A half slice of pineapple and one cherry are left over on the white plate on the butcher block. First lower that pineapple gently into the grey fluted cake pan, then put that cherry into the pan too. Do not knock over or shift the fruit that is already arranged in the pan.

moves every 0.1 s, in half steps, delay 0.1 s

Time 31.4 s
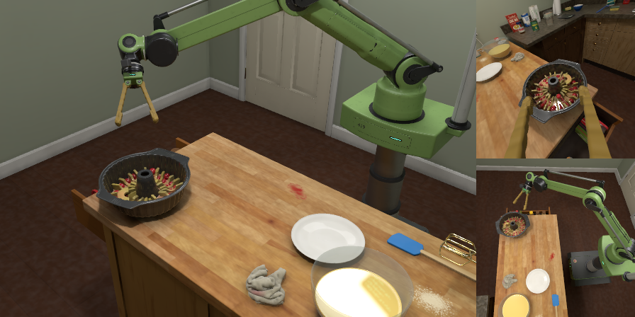C534 R430682576515561422402500480096e555600649

hold
hold
hold
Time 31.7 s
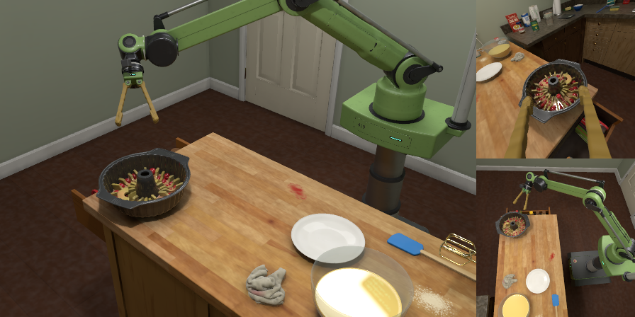C534 R430682576515561422402500480096e555600649

done
